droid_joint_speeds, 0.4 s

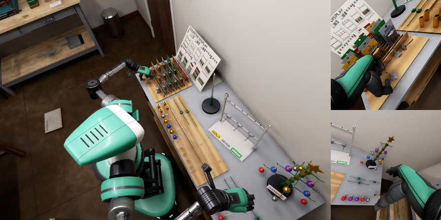R joints -2 128 36 95 114 -71 27, 506 -309 433, 0 0 -100, 100 0 0, 96, tips 15 -12 123, 21 106 124, 4 106 125, -13 107 122, -28 104 102. L joints 104 135 -107 88 123 -59 -65, 172 661 45, 1 -5 -100, -99 10 -1, 18, tips 17 -24 107, 17 -70 107, 7 -44 74, -10 -40 66, -22 -39 59. Torso joints 225. Base. Camera 354 -392 1301, -5 51 -86, 98 -12 -13

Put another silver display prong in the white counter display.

[0.00, 0.00, 0.00, 0.00, 0.00, 0.00, 0.00, 0.00, 0.000, 0.000, 0.000, 0.000, 0.000, 0.000, 0.000, 0.000, 0.000, 0.000, 0.000, 0.000, 0.000, 0.000, 0.000, 0.05, -0.05, -0.06, -0.08, 0.02, -0.06, -0.14, 0.82, 0.000, 0.000, 0.000, 0.000, 0.000, 0.000, 0.000, 0.000, 0.000, 0.000, 0.000, 0.000, 0.000, 0.000, 0.000, 0.000, 0.000, 0.000, 0.000]
